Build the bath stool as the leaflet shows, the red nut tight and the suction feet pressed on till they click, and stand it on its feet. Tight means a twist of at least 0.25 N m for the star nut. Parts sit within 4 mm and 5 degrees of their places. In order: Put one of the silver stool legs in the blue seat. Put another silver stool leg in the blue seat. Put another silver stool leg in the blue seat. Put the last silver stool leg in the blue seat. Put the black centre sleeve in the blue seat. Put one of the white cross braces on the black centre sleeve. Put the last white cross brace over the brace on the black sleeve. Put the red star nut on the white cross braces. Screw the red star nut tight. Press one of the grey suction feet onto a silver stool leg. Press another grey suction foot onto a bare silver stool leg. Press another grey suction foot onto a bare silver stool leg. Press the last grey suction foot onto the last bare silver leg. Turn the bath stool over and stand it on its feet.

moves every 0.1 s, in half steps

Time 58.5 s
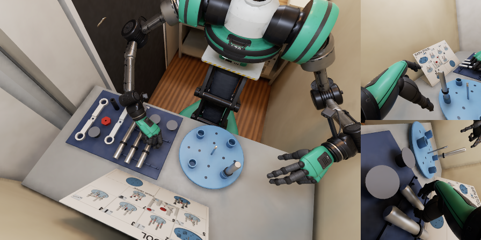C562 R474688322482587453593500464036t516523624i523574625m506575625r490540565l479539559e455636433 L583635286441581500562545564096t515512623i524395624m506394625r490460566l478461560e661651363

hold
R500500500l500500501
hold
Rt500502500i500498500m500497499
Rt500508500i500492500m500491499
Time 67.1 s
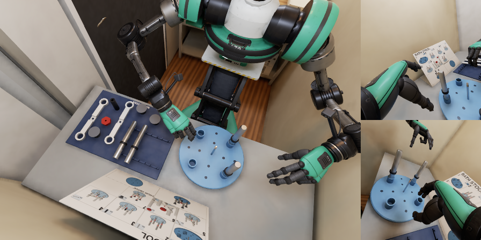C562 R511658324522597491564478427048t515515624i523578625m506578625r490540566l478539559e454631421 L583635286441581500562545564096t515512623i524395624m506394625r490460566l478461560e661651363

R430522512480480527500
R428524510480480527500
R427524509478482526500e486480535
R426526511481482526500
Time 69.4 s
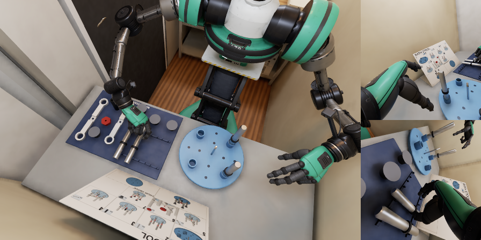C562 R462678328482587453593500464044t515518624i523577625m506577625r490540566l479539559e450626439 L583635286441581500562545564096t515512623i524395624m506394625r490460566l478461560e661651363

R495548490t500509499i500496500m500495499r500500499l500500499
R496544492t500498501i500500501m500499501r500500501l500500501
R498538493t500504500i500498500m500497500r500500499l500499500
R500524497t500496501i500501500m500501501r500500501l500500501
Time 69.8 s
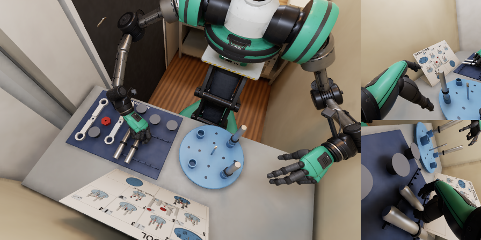C562 R461688327482587453593500464038t515521624i523575625m506574625r490540566l479539559e452630437 L583635286441581500562545565096t515512623i524395624m506394625r490460566l478461560e661651363

Rm500501500
hold
hold
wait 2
Rt500506500i500495500m500494500
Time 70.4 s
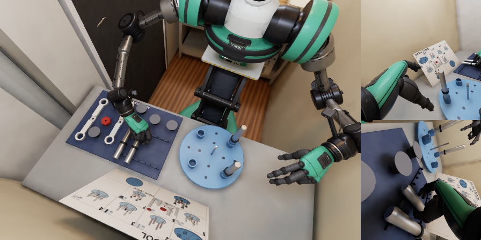C562 R462689327482587453593500464041t515519625i523575625m506575625r490540566l479539560e452631437 L583635286441581500562545564096t515512623i524395624m506394625r490460566l478461560e661651363

Rt500512500i500489500m500489500
Rt500512500i500488500m500488500
Rt500503500i500499500m500498500
Rt501507497i500499499m500498498r500500498l500500498
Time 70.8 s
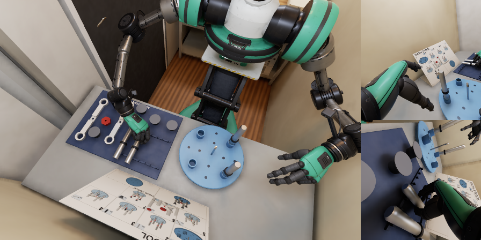C562 R462689327482587453593500464023t515527625i523566625m506566626r490540566l479539560e452631437 L583635286441581500562545564096t515512623i524395624m506394625r490460566l478461560e661651363

Rt501515495i499496498m500495497r500500497
Rt502519494i499492498m499492497l501500497
Rr500500497
R503488500i499493498m499492497r500500497l501501497
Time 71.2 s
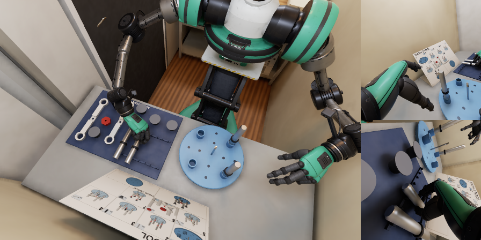C562 R461689327482587453593500464019t515530624i523565625m506564624r490540563l479539557e452631437 L583635286441581500562545564096t515512623i524395624m506394625r490460566l478461560e661651363

R503468500t502518494r500500497e490482502
R500450500i499492498m500492497r500500497l500500498
R499444502t501517495r500500497l500500498
R505438497501504496500
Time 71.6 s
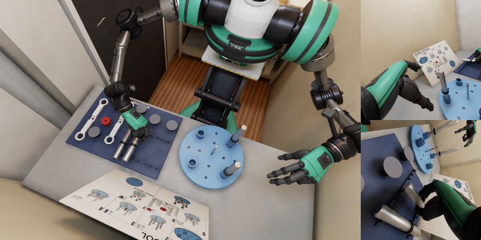C562 R462679327482587453593500464019t515531624i523565625m506564624r490540559l479540554e450627437 L583635286441581500562545565096t515512623i524395624m506394625r490460566l478461560e661651363

R515434489500510487500r500501498l500501498
R528434479502516479500
R543440468506520474500
R556448461509520471500r499501498l500501499
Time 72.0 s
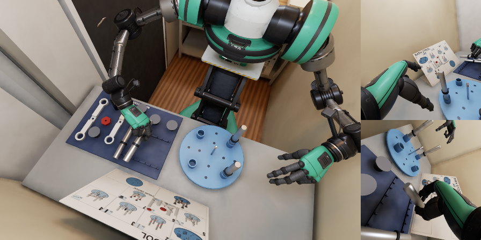C562 R469665321491590458587487452019t515531624i523565625m506564624r491541558l479541552e449625435 L583635286441581499562545564096t515512623i524395624m506394625r490460566l478461560e661651363

R560456459510520472500
R561460462510520472500
R558464465512520471500r500502499l500500499
R557466467512520471500e507502464
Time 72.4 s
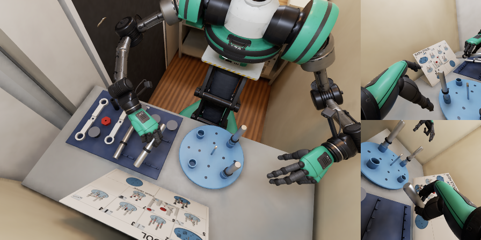C562 R482658313505594467574474438019t515531624i523565625m506564624r490543556l478542551e451628426 L583635286441581500562545565096t515512623i524395624m506394625r490460566l478461560e661651363

R554470470513520472500
R552472473513520472500
R550474474513520472500
R548474477513520472500
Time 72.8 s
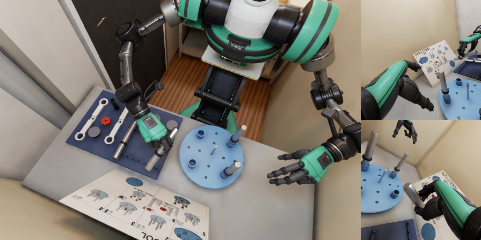C562 R494652308520595474558467425019t515531624i523565625m506564624r490543556l478542551e453628418 L583635286441581500562545565096t515512623i524395624m506394625r490460566l478461560e661651363

R545476481515520470500
R543478484515518470500
R540480484513518472500
R536482486515520473500
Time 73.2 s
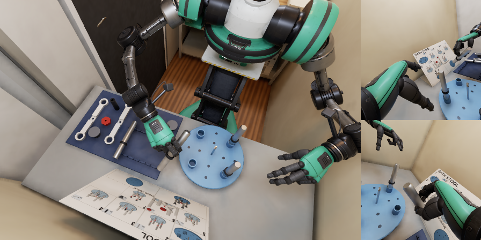C562 R503647304537591480539466415019t515531624i523565625m506564624r490543556l478542551e455630413 L583635286441581500562545565096t515512623i524395624m506394625r490460566l478461560e661651363

R534482487515520473500
R533484489515518473500
R532486490516518472500
R528490492516520472500
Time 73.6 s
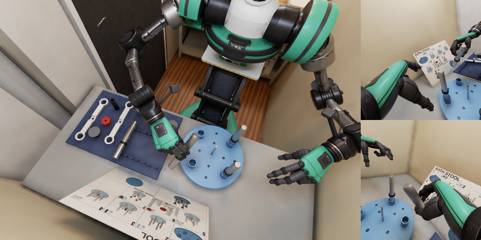C562 R511644302552584484520470407019t515531624i523565625m506564624r490543556l478542551e457631410 L583635286441581500562545565096t515512623i524395624m506394625r490460566l478461560e661651363

R526492493516520472500t500517494
R522494495516518472500e503502497
R519496496516518474500
R518498497516520474500
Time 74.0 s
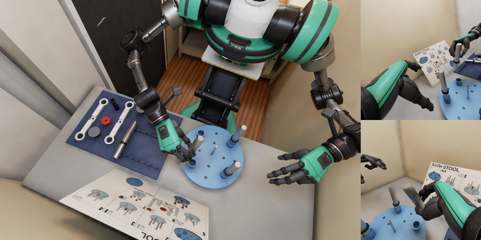C562 R516643300566574486501480402019t515531624i523565625m506564624r490543556l478542551e458632409 L583635286441581500562545564096t515512623i524395624m506394625r490460566l478461560e661651363

R517502499518520473500
R514506499518520473500
R508510499519520474500
R506516500515516479500
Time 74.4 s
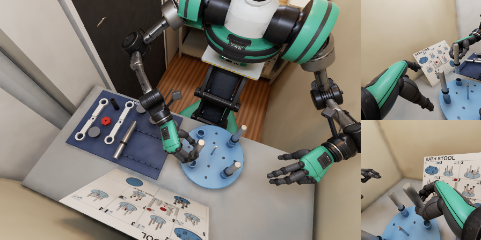C562 R519644300577562484484495402019t514531624i523565625m506564624r490543556l478542551e459634410 L583635286441581500562545565096t515512623i524395624m506394625r490460566l478461560e661651363

R504524501511512483500
R502520501508508491500
R500510500
R500502500500500500500
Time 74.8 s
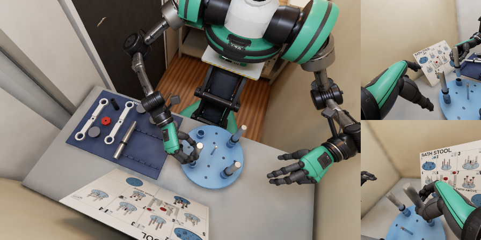C562 R520647300580558483479500402019t514531624i523565625m506564624r490543556l478542551e460636412 L583635286441581500562545565096t515512623i524395624m506394625r490460566l478461560e661651363

hold
hold
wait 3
R498514499500500494500
R497530497501500490500
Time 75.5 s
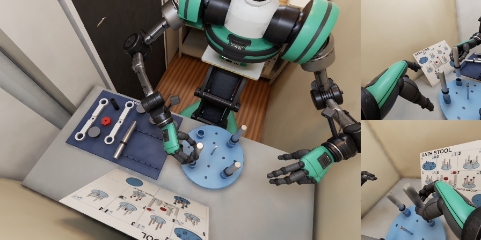C562 R520648300581556483479500402019t514531624i523565625m506564624r490543556l478542551e460637412 L583635286441581500562545564096t515512623i524395624m506394625r490460566l478461560e661651363

R498540499
R500538500500500497500
R500540500
R500540500
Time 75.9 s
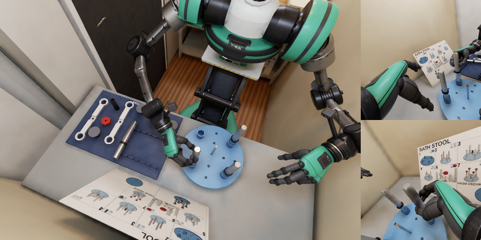C562 R520657300583554483479501402019t514531624i523565625m506564624r490543556l478542551e462641413 L583635286441581500562545565096t515512623i524395624m506394625r490460566l478461560e661651363

R500536500
R500530500
R500518500
R499508502
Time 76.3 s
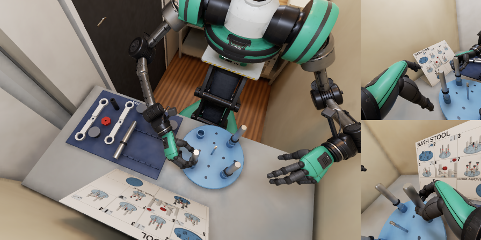C562 R520663299583553483479501402019t515531624i523565625m506564624r490543556l478542551e464643414 L583635286441581500562545564096t515512623i524395624m506394625r490460566l478461560e661651363

R499504502
hold
hold
Rt500508498i500495499m500496499
R499502502t499500500i500499500m500499500
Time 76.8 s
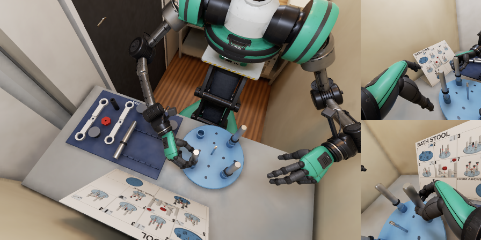C562 R519663299583553483479501402019t515530624i523565625m506565625r490543556l478542551e464643414 L583635286441581500562545564096t515512623i524395624m506394625r490460566l478461560e661651363

Rt500499500i500501500m500501500
R494498500t500499500i500502500m500502500
R478486505t500499500i500503500m500503500
R461472509t500498500i500503500m500503500
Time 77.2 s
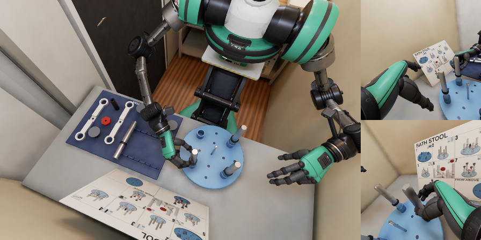C562 R516661300583554483479501402024t515528624i523568625m506567625r490543556l478542551e463642415 L583635285441581500562545565096t515512623i524395624m506394625r490460566l478461560e661651363

R454466511497498503500t500491500i500508500m500508500r500498504l500499503
R455468509494494508500t500488500i500510500m500510500
R462472507489488517500r500498507l501498506
R469480508485482524500t500494500m500505500r500500504l501499503
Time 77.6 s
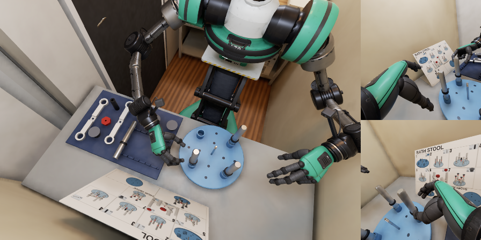C562 R507655302579560484485493401045t515517624i523578625m506577625r490541561l478540555e460639417 L583635286441581500562545564096t515512623i524395624m506394625r490460566l478461560e661651363

R472486508482480527500r500500504
R473490511482480527500r500500502l500500502
R473492514482480527500r500500502
R473494514484478528500r500500502
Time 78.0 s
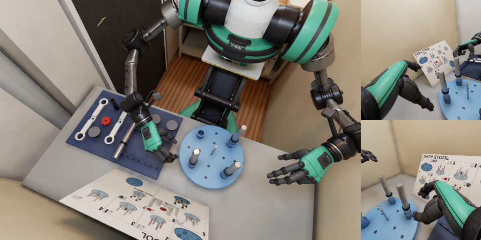C562 R501654305567573487503479402048t515515624i523578625m506578625r490541564l478539558e458636418 L583635286441581500562545564096t515512623i524395624m506394625r490460566l478461560e661651363

R471496515484478528500l500500502
R470498517482480527500r500499501
R470502517482480527500r500499501l501500501e488486511
R470504517484480528500
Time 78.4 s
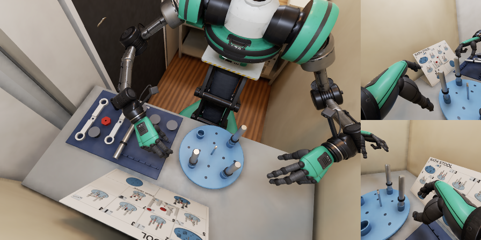C562 R494655308553584486524470407048t515515624i523578625m506578625r490540566l479539559e456634419 L583635286441581500562545565096t515512623i524395624m506394625r490460566l478461560e661651363

R469506518484480528500
R468506520484480528500
R466510521484480528500
R466510521484480528500
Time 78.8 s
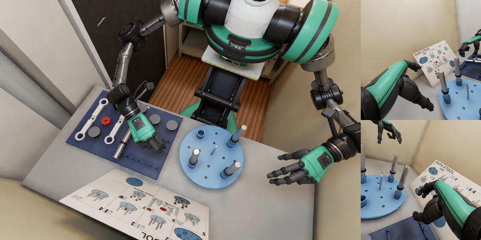C562 R486657313536592482543467416048t515515624i523578625m506578625r490540566l479539559e454632422 L583635286441581500562545564096t515512623i524395624m506394625r490460566l478461560e661651363

R467512524485480530500
R465512523485480530500
R464516524485480527500
R462518526485480527500
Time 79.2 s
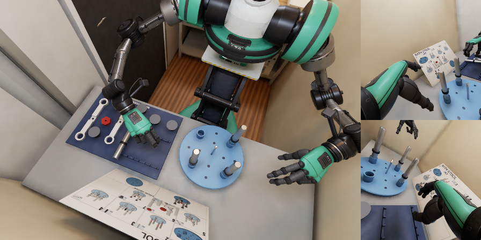C562 R478660318519595476562469428048t515515624i523578625m506578625r490540566l479539559e452631427 L583635286441581500562545564096t515512623i524395624m506394625r490460566l478461560e661651363

R462518526485480530500
R460520526485480530500
R458522528485480530500
R457524529485480530500
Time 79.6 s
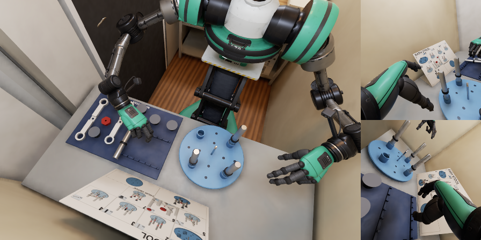C562 R469664323502594467578477441048t515515624i523578625m506578625r490540566l479539559e451629433 L583635286441581500562545564096t515512623i524395624m506394625r490460566l478461560e661651363

R454526529487480528500
R450528531487480528500
R446530533488480529500
R445530535488480529500e494482529
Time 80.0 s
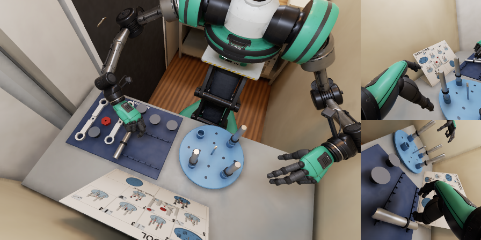C562 R457670330488590457589490456048t515515624i523578625m506578625r490540566l479539559e450627440 L583635286441581500562545564096t515512623i524395624m506394625r490460566l478461560e661651363

R449526530492482525500e495482522
R455520525497486519500
R474512515499492510500
hold
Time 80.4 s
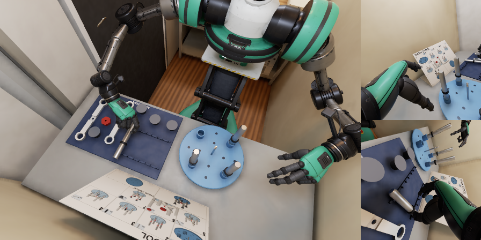C562 R450674334482587453593500464048t515515624i523578625m506578625r490540566l479539559e450625443 L583635286441581500562545564096t515512623i524395624m506394625r490460566l478461560e661651363

R500500500
hold
R500500500500500500500
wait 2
R498518496t500501500
R496540492t501506500i500497500m500498500r500500499
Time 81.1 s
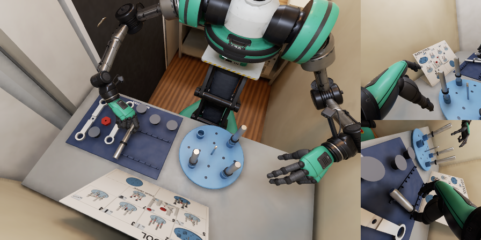C562 R449675334482587453593500464048t515515624i523578625m506578625r490540566l479539559e450625443 L583635286441581500562545564096t515512623i524395624m506394625r490460566l478461560e661651363

R498550490t500502500i500498500r499500500
R496546492t500504500i500498500r499500500
R498542493t500510498i500495499m500495499r500500498l500500498
R500536494t500502500i500499500m500499500r501500500l500499500
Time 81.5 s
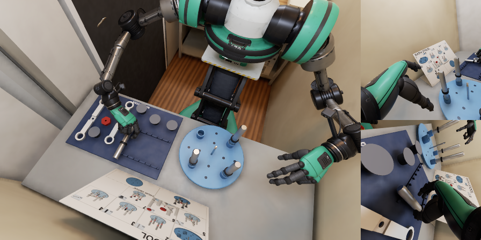C562 R449686332482587453593499464039t515521624i523575625m506576625r490540566l479539559e452630440 L583635286441581500562545565096t515512623i524395624m506394625r490460566l478461560e661651363

R500522497t500497501l500500501
R498508499t500494501r500500501
hold
hold
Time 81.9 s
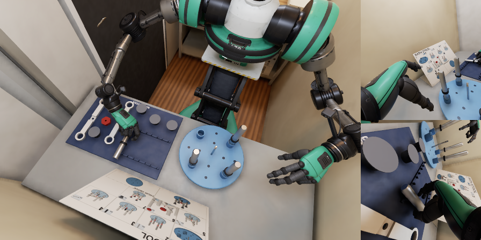C562 R449689331482587453593500464041t515519624i523575625m506575625r490540566l479539560e453632439 L583635286441581500562545564096t515512623i524395624m506394625r490460566l478461560e661651363

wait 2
Rt500506500i500495500m500495500
Rt500512500i500490500m500490500
Rt500512500i500489500m500489500
Rt500501500i500499500m500500501
